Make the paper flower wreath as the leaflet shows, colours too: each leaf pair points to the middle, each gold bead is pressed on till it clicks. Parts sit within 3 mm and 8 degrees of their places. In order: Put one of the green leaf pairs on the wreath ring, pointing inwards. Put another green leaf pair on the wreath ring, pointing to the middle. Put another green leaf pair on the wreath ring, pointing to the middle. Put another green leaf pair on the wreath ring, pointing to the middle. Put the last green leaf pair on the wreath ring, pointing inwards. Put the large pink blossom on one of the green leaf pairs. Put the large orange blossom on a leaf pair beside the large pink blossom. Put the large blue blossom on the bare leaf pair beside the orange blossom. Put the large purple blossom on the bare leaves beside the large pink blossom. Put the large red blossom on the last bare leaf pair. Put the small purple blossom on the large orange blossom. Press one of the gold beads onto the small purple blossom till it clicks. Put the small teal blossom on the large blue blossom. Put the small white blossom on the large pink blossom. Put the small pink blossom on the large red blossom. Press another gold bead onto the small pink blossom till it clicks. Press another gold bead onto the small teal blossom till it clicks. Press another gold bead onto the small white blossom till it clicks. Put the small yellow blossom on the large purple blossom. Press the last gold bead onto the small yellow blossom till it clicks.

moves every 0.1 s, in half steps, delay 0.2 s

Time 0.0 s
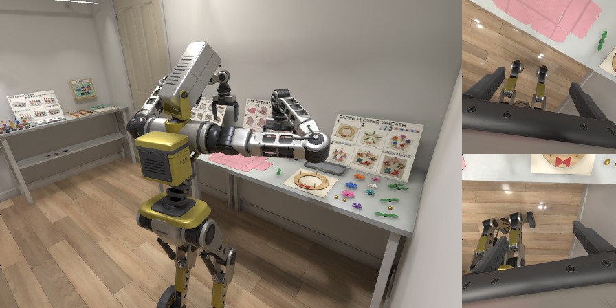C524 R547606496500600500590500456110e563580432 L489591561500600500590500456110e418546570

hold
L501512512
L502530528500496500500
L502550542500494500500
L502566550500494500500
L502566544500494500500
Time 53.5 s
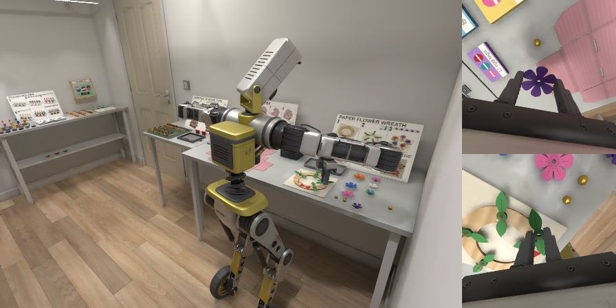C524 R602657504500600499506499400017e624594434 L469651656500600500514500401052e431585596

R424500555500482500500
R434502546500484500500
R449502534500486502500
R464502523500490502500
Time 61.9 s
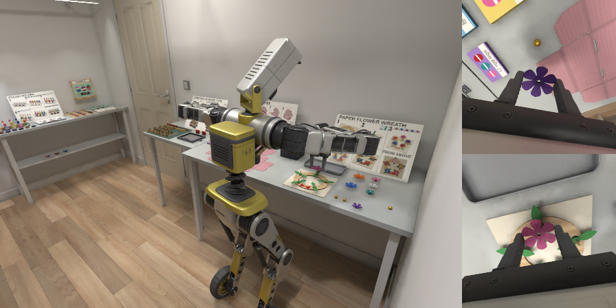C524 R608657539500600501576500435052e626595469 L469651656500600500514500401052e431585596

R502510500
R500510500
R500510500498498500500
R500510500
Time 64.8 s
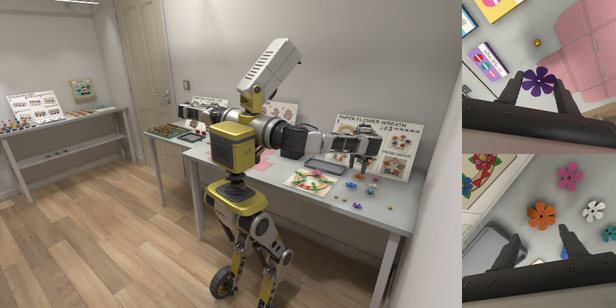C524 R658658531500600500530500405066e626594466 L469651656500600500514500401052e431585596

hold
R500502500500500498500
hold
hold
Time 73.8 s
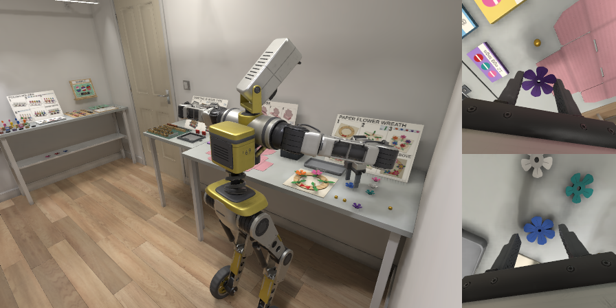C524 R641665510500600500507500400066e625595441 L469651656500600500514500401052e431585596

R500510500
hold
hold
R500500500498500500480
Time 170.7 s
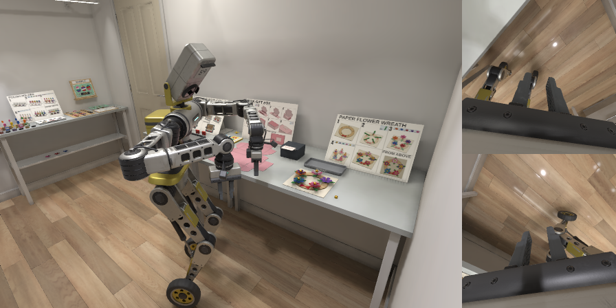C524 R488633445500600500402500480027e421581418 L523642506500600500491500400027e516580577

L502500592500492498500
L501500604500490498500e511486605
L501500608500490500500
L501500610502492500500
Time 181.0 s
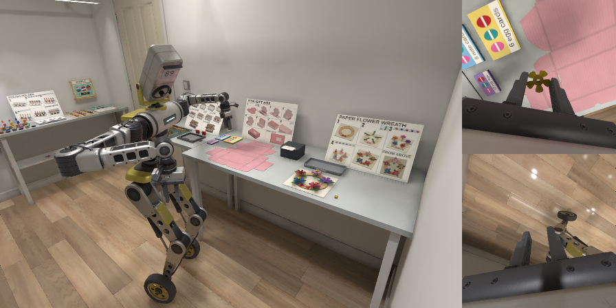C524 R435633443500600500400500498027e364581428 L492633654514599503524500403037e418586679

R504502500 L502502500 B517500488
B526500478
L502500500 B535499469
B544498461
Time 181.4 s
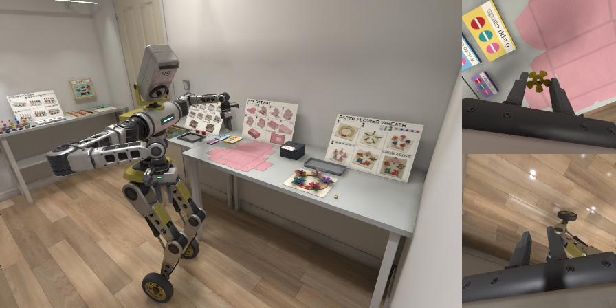C524 R431633442500600500400500501027e360581429 L495633651514599502521499402037e422586678

L504500498 B552498455
B558497450
R500500500 B562497445
L500500498 B565496442
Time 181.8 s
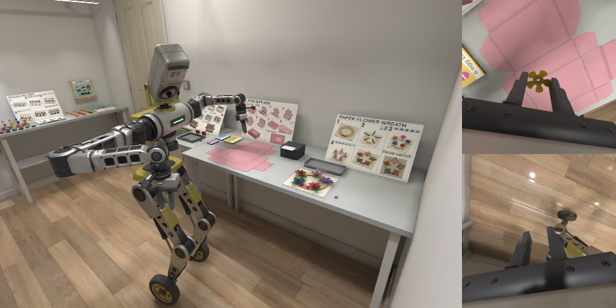C524 R435633431500600500401500513027e363581426 L523633631514599501510499400037e453586667

B566496442
B566497443
B564497445
B560497448
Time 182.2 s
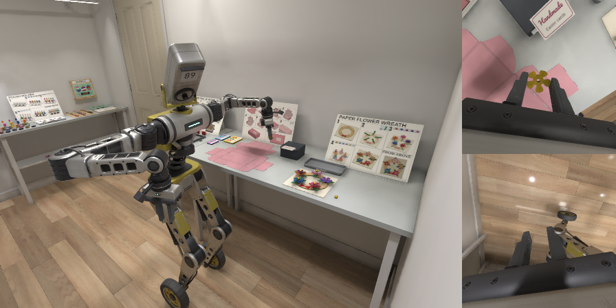C524 R438633413500600500404500529027e367581421 L559633595514599499493500400037e497586642

B554497452
B546498459
B538499466
B529499474
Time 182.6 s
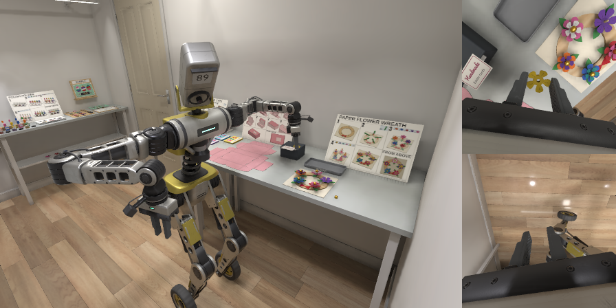C524 R439633396500600500410500544027e369581415 L587633556513599497477500403037e533586613

B519500483
R500500500 L498498504 B509500493
hold
hold
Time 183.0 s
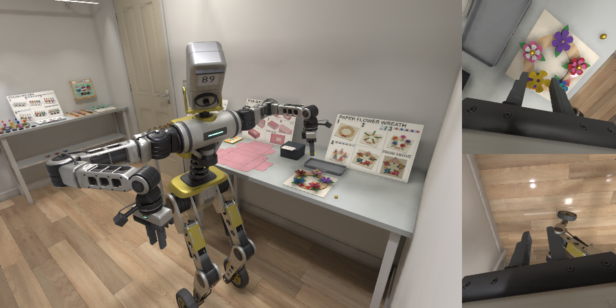C524 R438634387500600500414500552027e370581413 L599633535513599496469500405037e550586596

hold
hold
L513514485500496500500
L527532468500490500500
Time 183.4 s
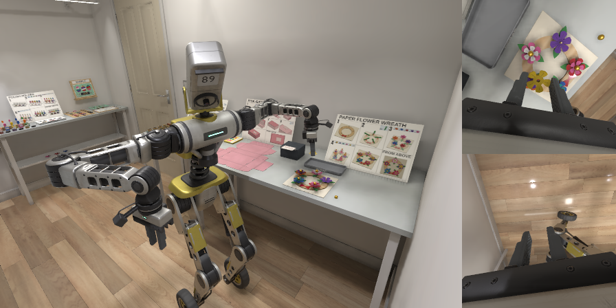C524 R438633387500600500414500552027e370581412 L599633535513599495468500405037e550586596

L540552450500484500500
L545564444500480500500
L544568446500480498500
L538568455500480498500
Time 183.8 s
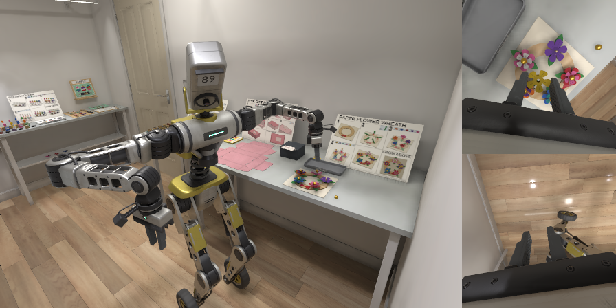C524 R438633387500600500414500552027e370581412 L605640529513599496475500403037e558584591

L527556468500484498500
L514542481500488500500
L505522492
hold
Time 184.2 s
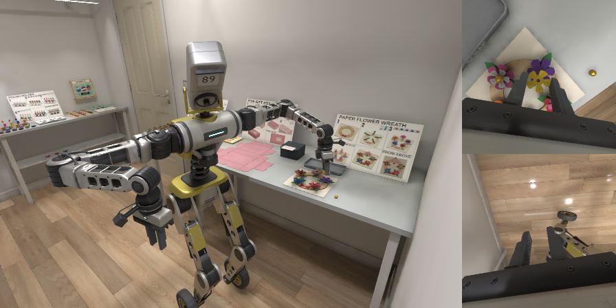C524 R438633387500600500414500552027e370581412 L613654519514599499489500401037e569583580

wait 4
L500500502
hold
hold
hold
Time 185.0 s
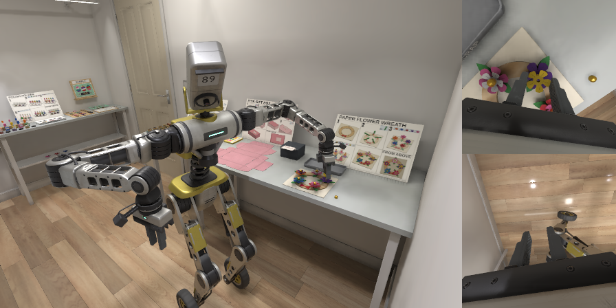C524 R438633387500600500414500552027e370581412 L613657518514599499492500400037e571583578

L500502500
L500506500
L500510500
L500510500
L500508500
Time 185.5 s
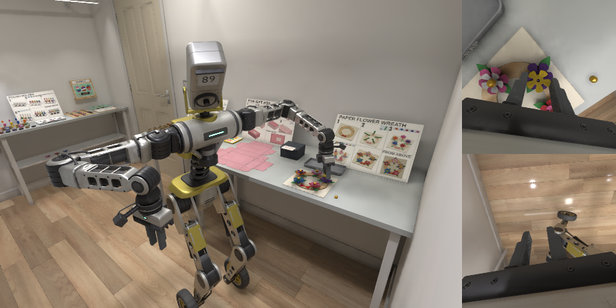C524 R438633387500600500414500552027e370581412 L613657518514599499492500400037e571583578

L500508500
L500510500
L500510500
L500508500
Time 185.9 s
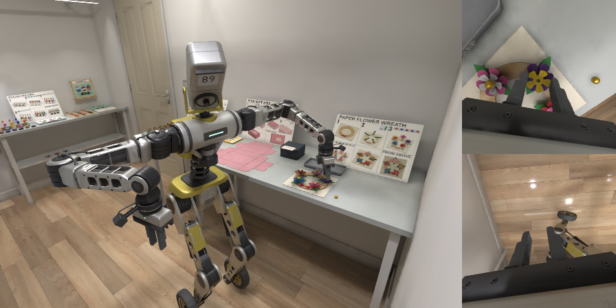C524 R438633387500600500414500552027e370581412 L613659518514599499492500400037e571583578

L500508500
L500508500500500500515
hold
hold
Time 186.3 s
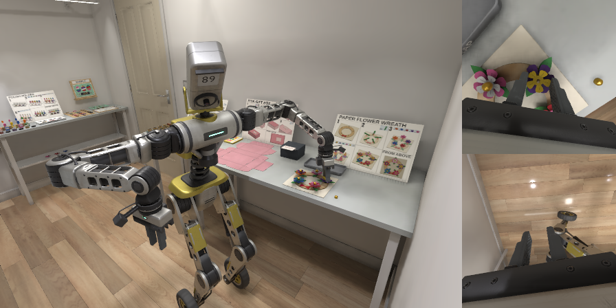C524 R438633387500600500414500552027e370581412 L613661518514599499492500400037e571584578

hold
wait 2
L501484492
L502468480500500500475
L500472454500500502500
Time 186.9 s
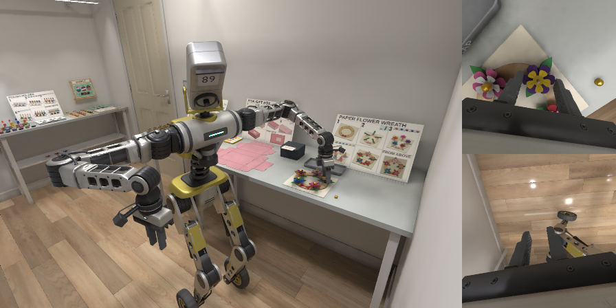C524 R438633387500600500414500552027e370581412 L613661518514599499492500400052e571584577

L500484430501500506500
L503492413501500510500
L502498409501500512500
L501508418501500512500e537498421
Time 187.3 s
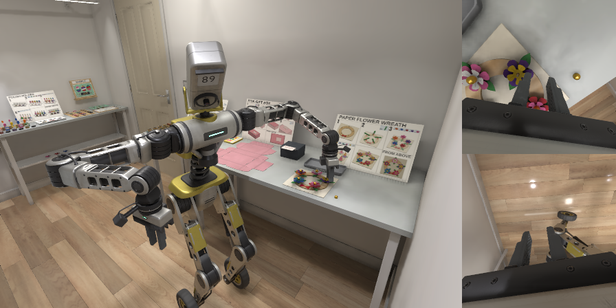C524 R438633387500600500414500552027e370581412 L614656506511599499492500400027e576584571

L500514432501500510500e530496427
L500518452501500508500
L500522472501500506500
L499514488
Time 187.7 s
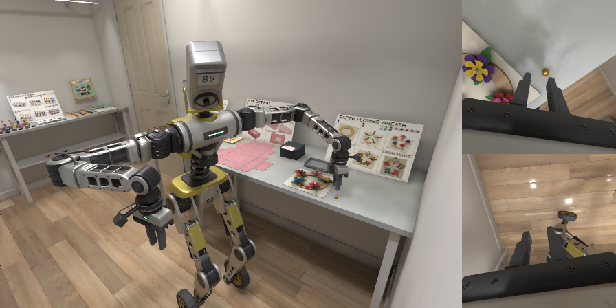C524 R438634387500600500414500552027e370581412 L614658489502600500492501400027e584583554

hold
hold
L500500502
hold
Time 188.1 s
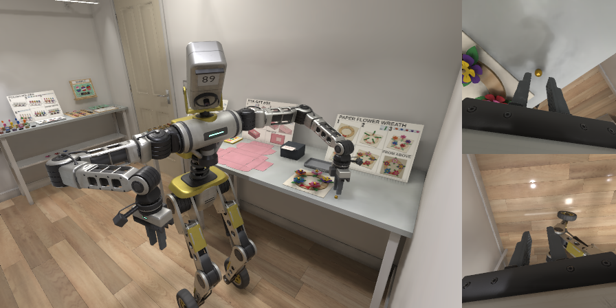C524 R438633387500600500414500552027e370581412 L614660487500600500492501400027e585584550

hold
L500516500
L500528500
L500530500
L500524500
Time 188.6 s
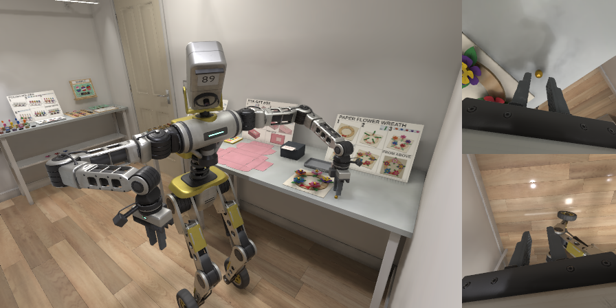C524 R438633387500600500414500552027e370581412 L614663487500600501492501400027e585585550

L500514500
L500508500
hold
hold
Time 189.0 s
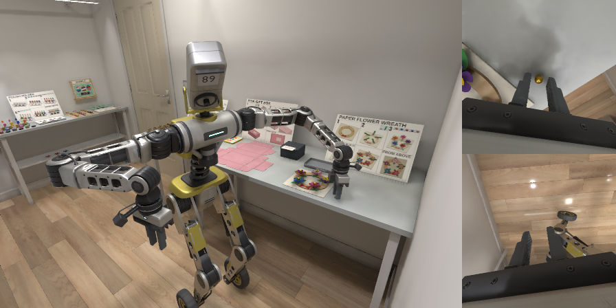C524 R438633387500600500414500552027e370581412 L614667487500600500492500400027e586586548

L500500500498500500480
hold
hold
hold
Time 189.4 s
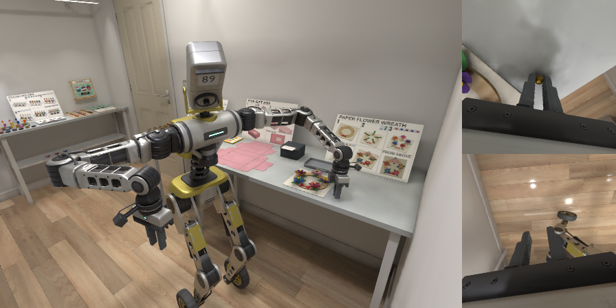C524 R438633387500600500414500552027e370581412 L614667487500600500492500400014e586586549

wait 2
L500478502
L501456506
L499444530
L499446558
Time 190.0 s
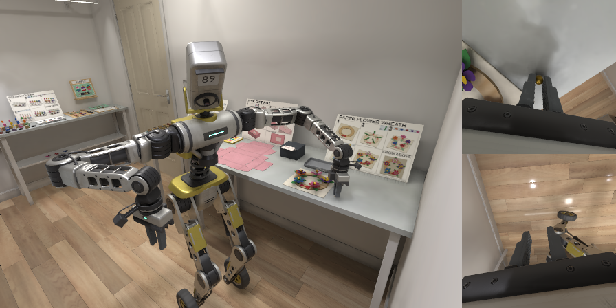C524 R438633387500600500414500552027e370581412 L614664487500600499492499400014e585586549

L499464582502500502500
L496484593
L496498591
L497504581
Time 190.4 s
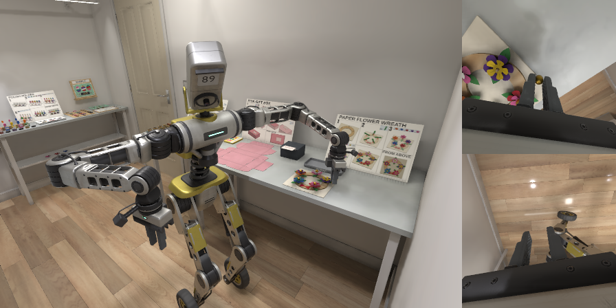C524 R438633387500600500414500552027e370581412 L613655501500600500492500400014e581583561

L499508558500500500500
L499510538
L500508520
hold
